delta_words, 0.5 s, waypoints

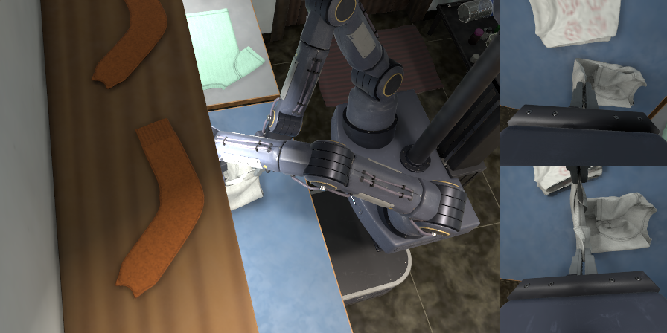R 106 1292 621, -25 95 -17, -38 6 92, 4. L -22 1292 574, 6 100 -5, -38 7 92, 4. Base. Camera 1450, 6 90 44, 100 -7 0

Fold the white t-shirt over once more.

R down 1 away 1 tipaway 0 close 4 L down 1 away 2 tipaway 0 close 1 B500500500
